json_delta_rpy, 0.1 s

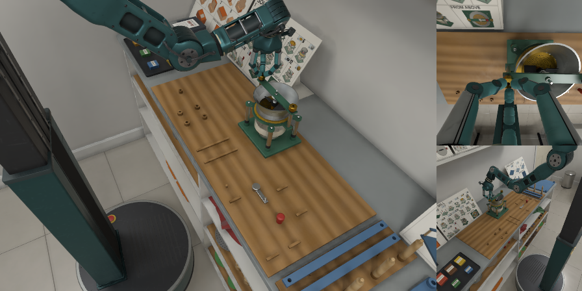R 603 75 236, -1 -1 -100, -38 -92 1, 9, tips 0 -14 152, 10 6 152, -11 6 152. Base. Camera 147 -682 864, 24 61 -76, 93 -36 0

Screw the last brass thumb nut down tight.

{"arm": {"position": {"x": -0.1, "y": 0.7, "z": 0.0}, "rotation": {"roll": -0.3, "pitch": 0.1, "yaw": -12.6}, "grip": 0.07, "index": {"index_x": -0.1, "index_y": -0.2, "index_z": 1.2}}}
